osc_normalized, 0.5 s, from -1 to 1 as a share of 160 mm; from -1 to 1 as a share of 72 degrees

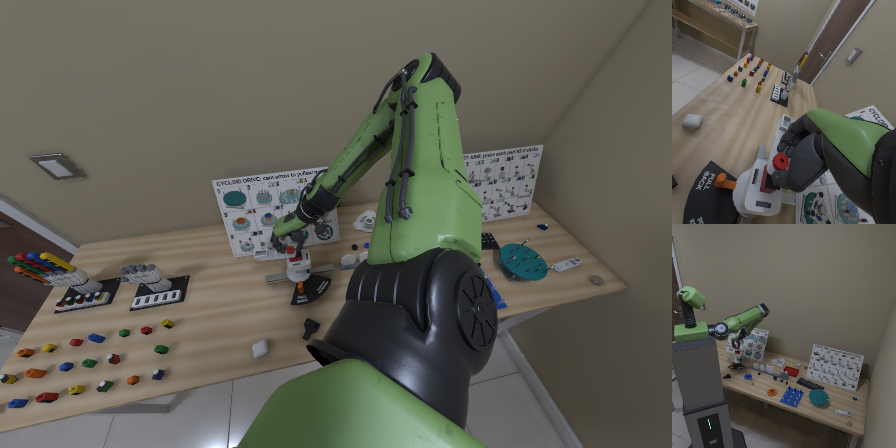R 408 -313 192, -3 8 -100, 87 50 1, 28, tips 14 25 124, 24 68 125, 6 68 125, -10 41 59. Base. Head -58 50. Camera 91 -66 757, 34 -54 -77, -85 -53 0

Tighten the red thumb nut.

[-0.002, 0.008, 0.009, -0.119, -0.042, 0.364, 0.37, 0.000, 0.000, 0.000, 0.000, 0.011, 0.000, 0.000, 0.000, 0.000, 0.000, -0.006, 0.028, 0.000, 0.000, 0.000, 0.000, 0.000]
